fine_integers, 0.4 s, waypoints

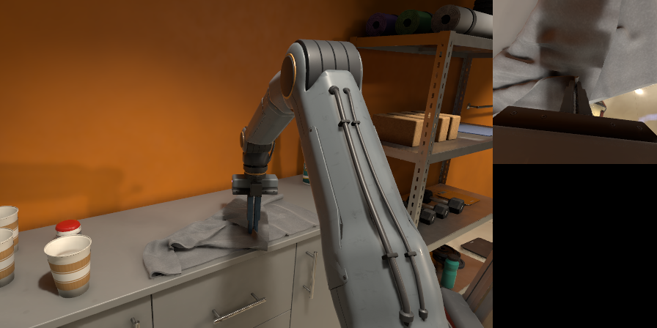R 325 -615 883, 0 0 -100, -96 -28 0, 5. Camera 190 274 1349, 17 -94 -28, -98 -19 3
32510,-61543,88299,-25121,18830,30,492

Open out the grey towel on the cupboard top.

35898,-61765,96619,-26902,16304,-82,0
